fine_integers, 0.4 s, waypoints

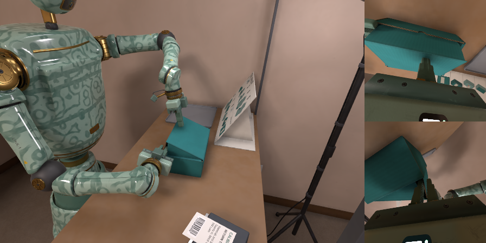R 466 -23 102, -5 99 -15, -97 -2 24, 10. L 498 114 147, 21 0 -98, -2 100 0, 0. Base. Camera 696 -620 565, -22 85 -47, 97 26 0
46551,-2301,10174,-12291,14849,13351,980,49791,11367,14677,-246,29292,-1,0,0,0,0

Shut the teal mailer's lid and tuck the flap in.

46263,-8078,12874,-12755,16034,11130,1797,49421,11363,13622,-242,29296,19,0,1,2,-1
